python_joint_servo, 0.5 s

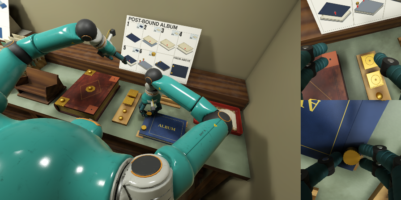R joints 76 51 -57 107 -100 96 133, 446 -140 42, 0 0 -100, -43 90 0, 23, tips 0 -21 146, 12 19 146, -12 19 146. L joints 90 50 -48 108 -117 90 -36, 561 70 243, 59 -18 -79, -30 -95 0, 66, tips 0 42 145, 12 -41 147, -12 -41 146. Torso joints 467. Base. Camera -59 -245 676, 68 14 -72, 28 -96 7
right.servo_j([1.319, 0.887, -0.998, 1.861, -1.752, 1.683, 2.328])
right.gripper.move(0.023)
right.move_thumb(0.000, -0.021, 0.146)
right.move_index(0.012, 0.019, 0.146)
right.move_middle(-0.012, 0.019, 0.146)
left.servo_j([1.569, 0.864, -0.833, 1.880, -2.046, 1.562, -0.626])
left.gripper.move(0.066)
left.move_thumb(0.000, 0.042, 0.145)
left.move_index(0.012, -0.041, 0.147)
left.move_middle(-0.012, -0.041, 0.146)
torso.move(0.467)
base.move(0.000, 0.000, 0.000)

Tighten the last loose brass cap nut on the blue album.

right.servo_j([1.360, 0.905, -1.054, 1.860, -1.724, 1.643, 1.240])
right.gripper.move(0.027)
right.move_thumb(0.000, -0.023, 0.146)
right.move_index(0.012, 0.021, 0.146)
right.move_middle(-0.012, 0.022, 0.146)
